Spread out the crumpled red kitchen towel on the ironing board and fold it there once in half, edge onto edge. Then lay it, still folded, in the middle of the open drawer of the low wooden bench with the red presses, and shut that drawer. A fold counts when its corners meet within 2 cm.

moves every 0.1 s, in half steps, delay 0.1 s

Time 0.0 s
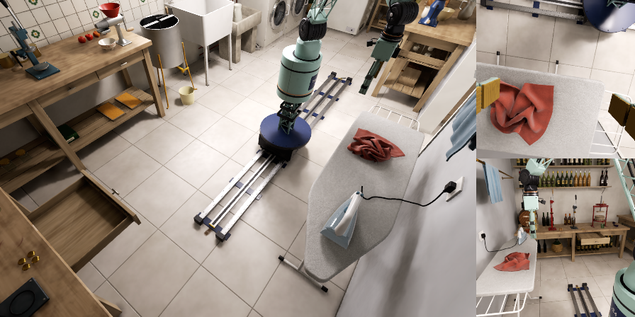C549 R673677531500600500558500581176e647520620

hold
B500496500
B500485500
B500470500
B499456500
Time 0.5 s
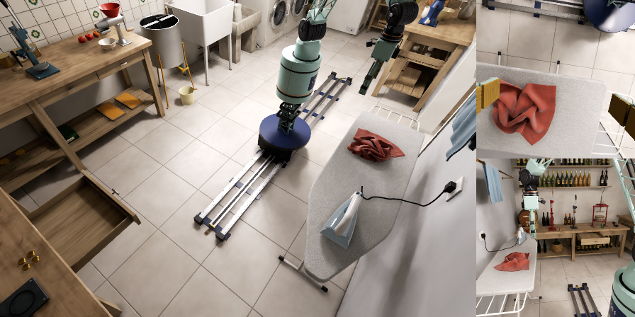C549 R671676528500600499558501581176e646520619

B499447500
B500445500
B499447500
B499455500
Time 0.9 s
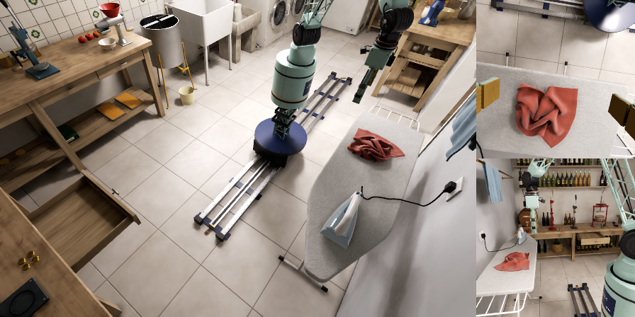C549 R659677512500600500558500581176e633520602

B500466500
B500481500
hold
hold
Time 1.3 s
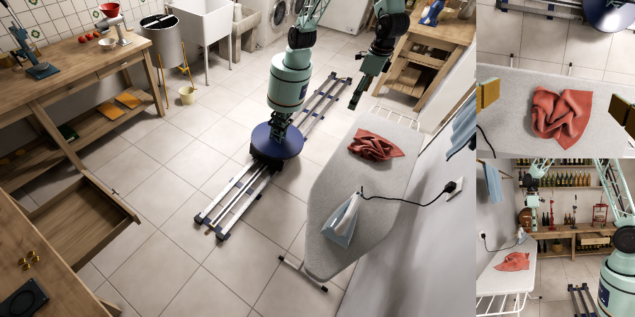C549 R650677499500600501558499581176e624520589

hold
hold
hold
R516508487
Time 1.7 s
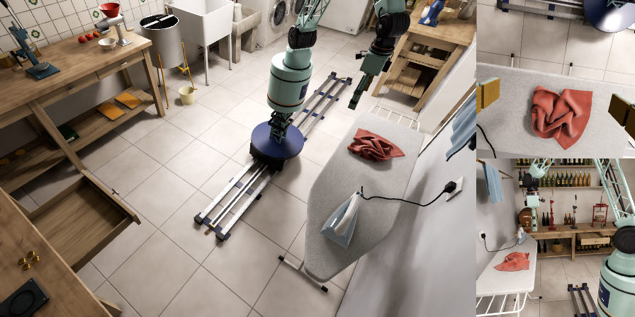C549 R650677500500600500558500581176e624520590

R535518474
R558530457
R569534451
R576538446
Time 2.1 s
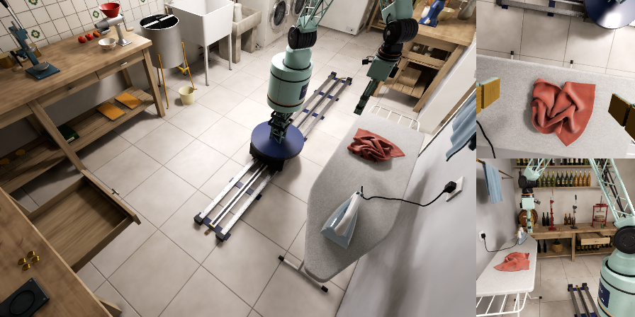C549 R657680495500600501558500581176e629523584

R576538446
R561532454
R545522467
R523510482
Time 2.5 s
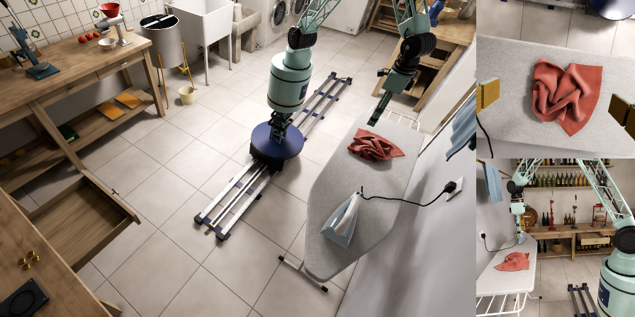C549 R673688484498600502559500581176e638532571

hold
R500500500
hold
hold
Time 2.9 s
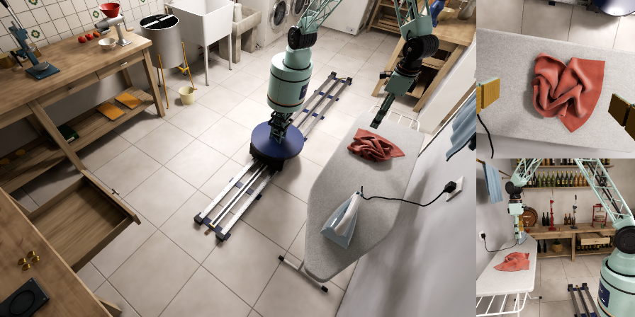C549 R675689482499600500558500581176e640533569

hold
R500512489500500500481
R503526477500500500460
R505536469
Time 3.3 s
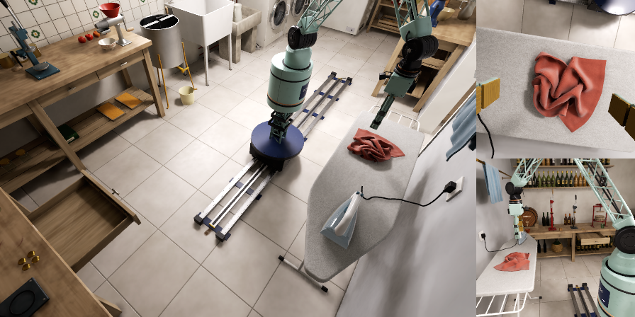C549 R675690481500600500558500581176e640534569

R506536470500500500460
R506536472498500499460
R506538470498500499460
R504536471498500499461
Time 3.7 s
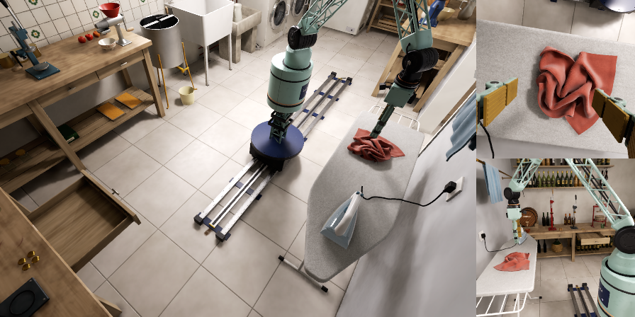C549 R676698474500600501558499581123e642540561

R505536469498500499460
R504536471498500499468
R505536469498500499461
R505538469
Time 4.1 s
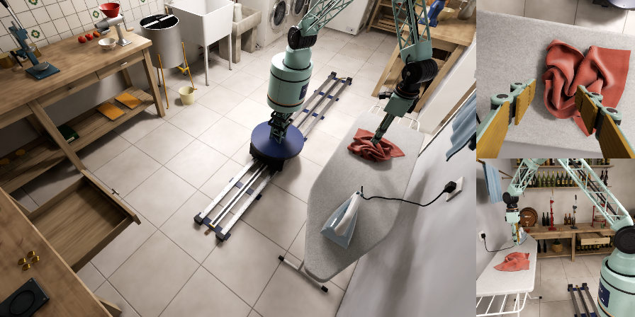C549 R677706468500600501558499581065e644546553

R505538469498500499471
R504534471
R504530476
R502518486
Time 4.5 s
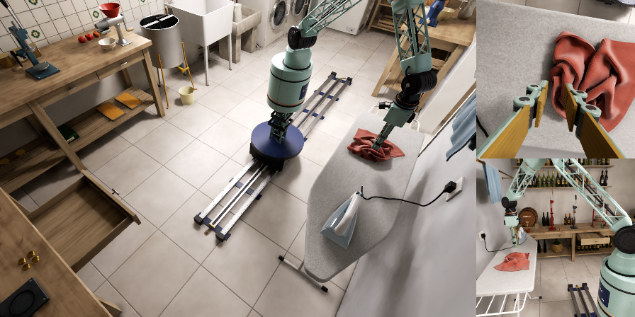C549 R678714462500600502558499581029e646553546

hold
hold
hold
hold
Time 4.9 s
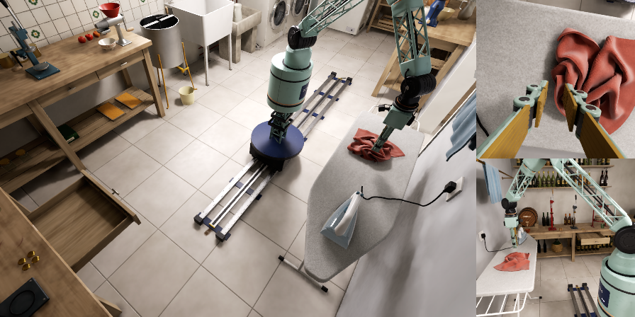C549 R678715460500600501558499581029e647554544

hold
R502498501
hold
hold
hold
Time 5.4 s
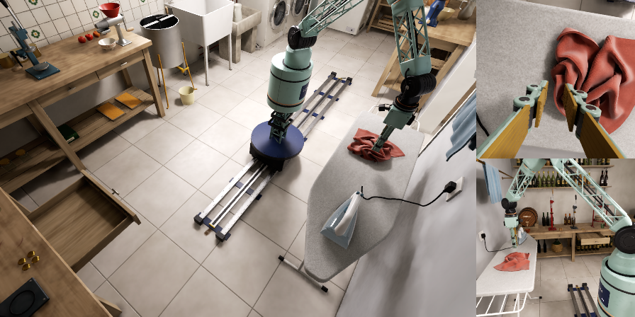C549 R678715461500600501558500581029e647554545

R500514500
R500532500
R500556500
R500566500
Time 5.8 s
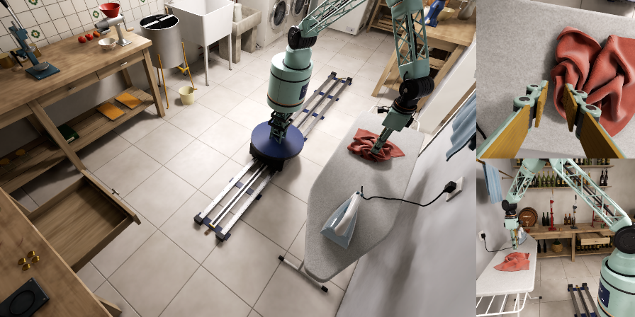C549 R678718461500600501558499581029e647556543

R500566500
R500552500
R499536502
R500524500
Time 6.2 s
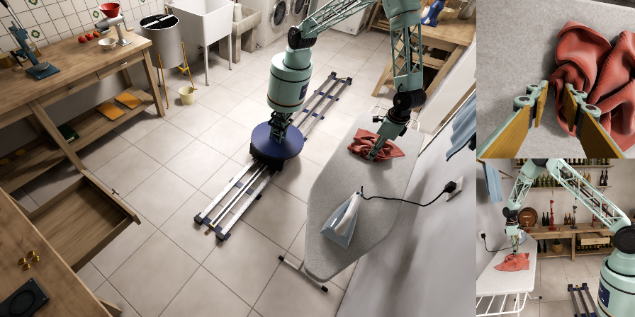C549 R678731461500600501558499581029e649563537

R500514500
hold
hold
R500502500497500501487
R500504500
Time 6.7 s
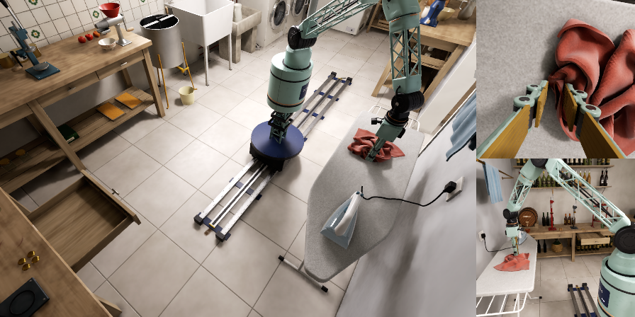C549 R678734461500600501558499581029e650564536

hold
hold
hold
hold
R498502499500500500492
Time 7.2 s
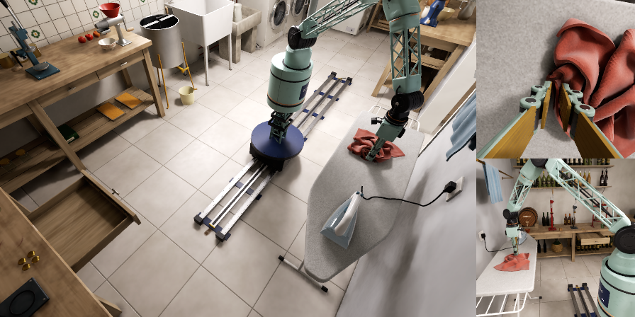C549 R679734461500600500558500581016e650564536

R498504499500500500492
hold
R500504500500500500495
hold
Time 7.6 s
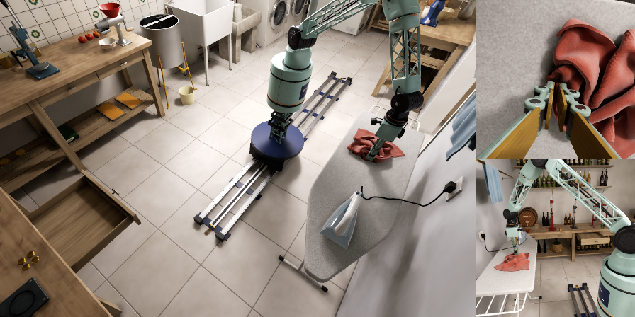C549 R678735461500600500558500581007e650564536

hold
hold
hold
hold
R498490488500490500500
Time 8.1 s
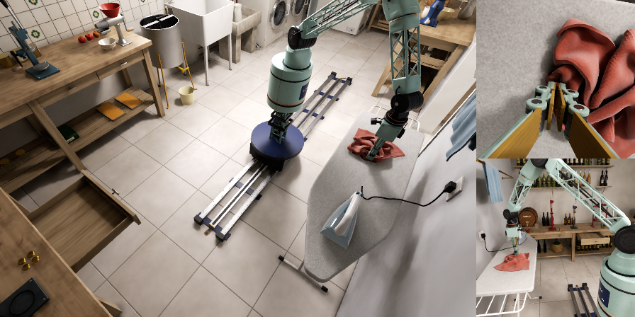C549 R678735461500600500558500581003e650564536

R499478478500480500500
R498466469500470500500
R499462462500464500500
R500458461500462500500
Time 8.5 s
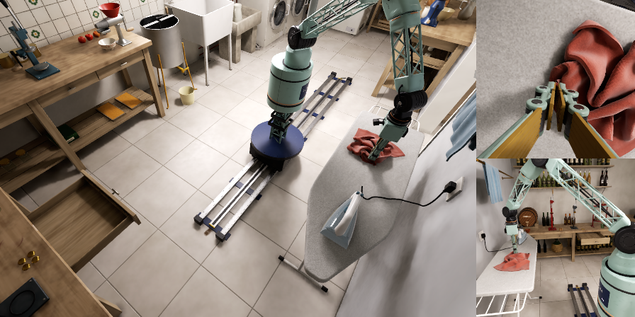C549 R678730456500600500544500590003e649564536

R500462459500464500500
R502468460498464499500
R503474458498462499500
R505482454498462499500
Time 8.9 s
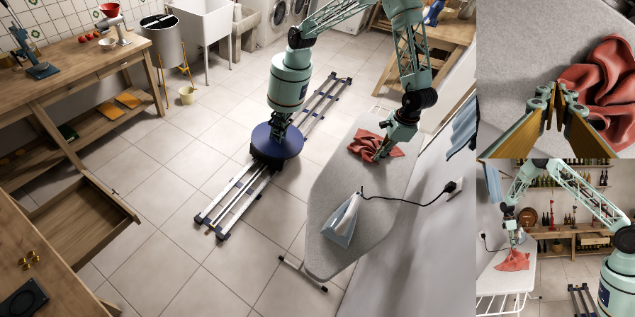C549 R678722448500600501521499598003e647564535

R508490451500462500500
R509498449499462502500
R511506448497462501500
R512512446496462498500
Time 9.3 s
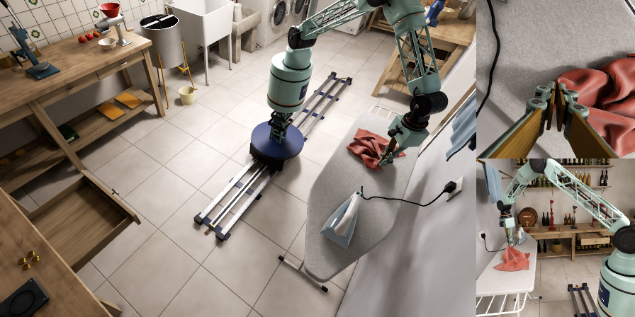C549 R680720437499600501489498599003e648570530

R514516447496462498500
R514520447496464498500
R515520450496464498500
R512518462498462499500
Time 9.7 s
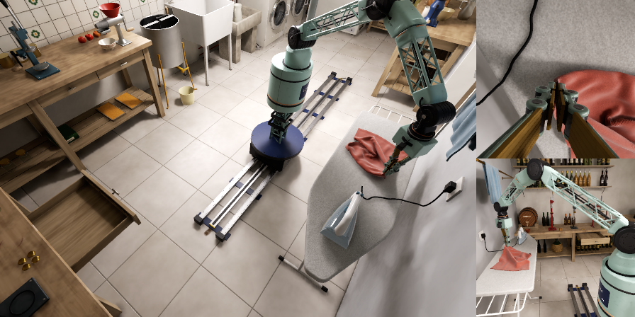C549 R683723426500600501462499593003e650580524

R509518474498462499500
R508518482496462498500
R508518482496462498500
R507518483498464499500
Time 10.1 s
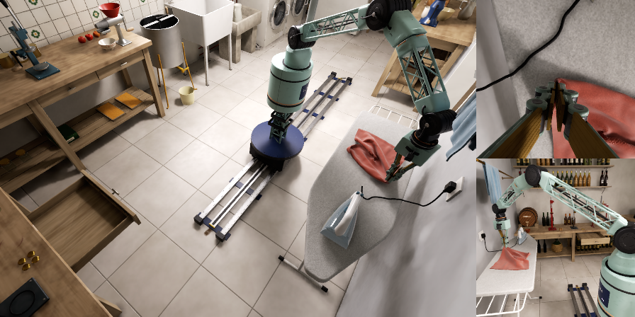C549 R684727421500600501441499581003e651588519

R507520483498464499500
R507522483498466499500
R506520481498470499500
R505526478498482499500
